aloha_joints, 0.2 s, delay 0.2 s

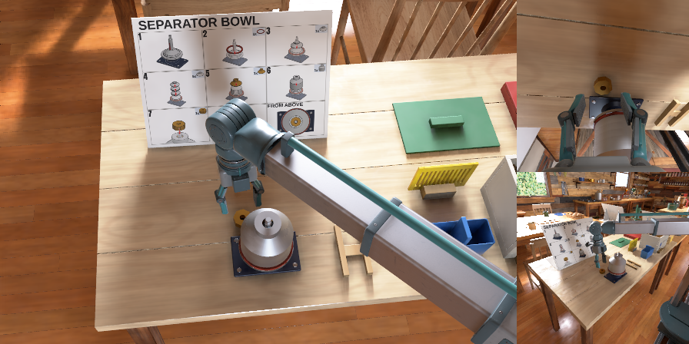R joints 48 86 187 193 5 -96 -146, 601 -575 867, -5 20 -98, -99 -14 2, 59. Torso joints 664. Camera 652 -24 1942, -8 -50 -86, -99 11 2
[0.834, 1.494, 0.187, 0.193, 0.096, -1.677, -2.539, 0.61, 0.664]

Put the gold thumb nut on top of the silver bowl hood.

[0.835, 1.480, 0.188, 0.193, 0.100, -1.664, -2.658, 0.61, 0.664]
